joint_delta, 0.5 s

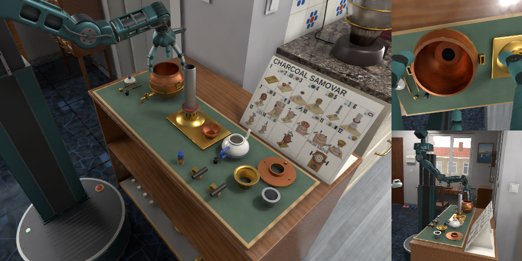R joints -82 47 51 33 -75 118, 112 587 186, 3 4 -100, 77 -64 0, 142, tips 0 -80 153, 68 39 153, -68 40 153. Torso joints 767. Base. Camera 1004 -45 778, -56 49 -67, 66 75 0

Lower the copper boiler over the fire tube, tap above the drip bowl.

R451472543326624875499t500500500i499499500m500499500
